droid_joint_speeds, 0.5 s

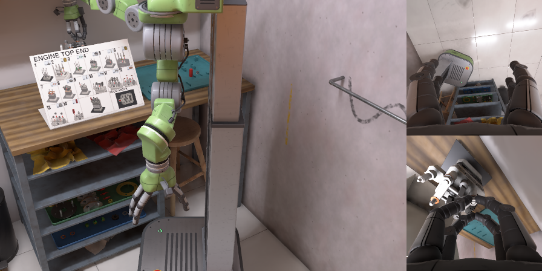R joints 40 58 30 13 49 -139 114, 518 -593 1029, -16 3 -99, -21 -98 1, 3, tips 20 -10 144, 18 9 146, -18 5 145, -18 -4 145. L joints 88 -63 95 75 129 137 -117, 97 467 925, 0 0 -100, 93 37 0, 126, tips 18 74 147, 18 -74 147, -18 -74 147, -18 74 147. Torso joints 733. Base. Camera 22 1412 1782, -4 -84 -54, -100 3 2

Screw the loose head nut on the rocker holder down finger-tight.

[-0.01, 0.05, -0.07, 0.01, -0.02, 0.04, 0.00, 1.00, 0.001, -0.022, 0.015, 0.000, 0.035, 0.032, 0.000, 0.033, 0.032, 0.000, -0.034, 0.032, -0.01, 0.00, 0.00, 0.00, 0.00, 0.00, 0.01, 0.00, 0.000, 0.000, 0.000, 0.000, 0.000, 0.000, 0.000, 0.000, 0.000, 0.000, 0.000, 0.000, 0.000, -0.001, 0.000, -0.001]
